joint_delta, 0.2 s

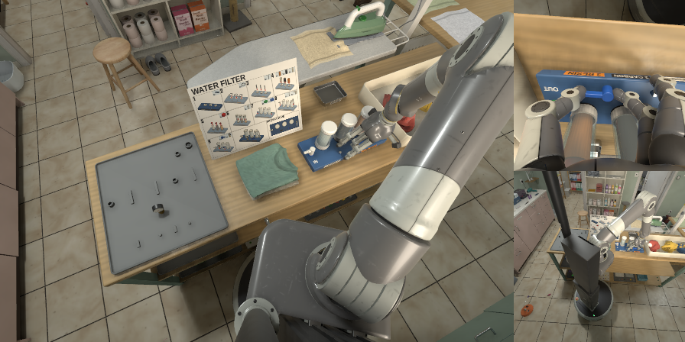R joints 21 50 5 99 -5 31 -154, 618 -147 53, 10 6 -99, -59 81 -1, 44, tips 0 -35 175, 30 94 176, 0 33 177, -30 94 177. Torso joints 902. Base. Head 12 64. Camera -1 170 890, 43 9 -90, 21 -98 0

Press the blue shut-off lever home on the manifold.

R500497500502499503501485t500513497i500500500m500480495r500501500 B500500500
